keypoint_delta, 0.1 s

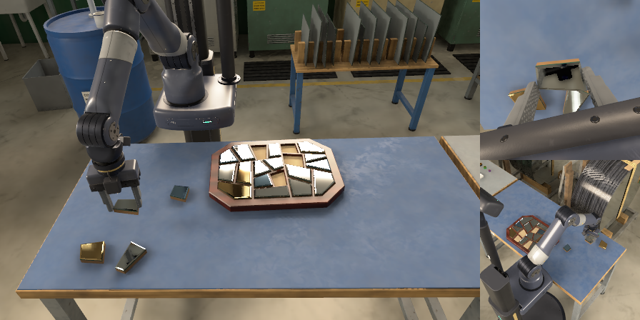R -323 624 617, -1 100 0, 99 1 16, 61. Base. Camera 722, -3 63 78, 100 5 0

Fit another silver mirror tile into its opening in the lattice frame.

R564502525517501484488499520 B500500500
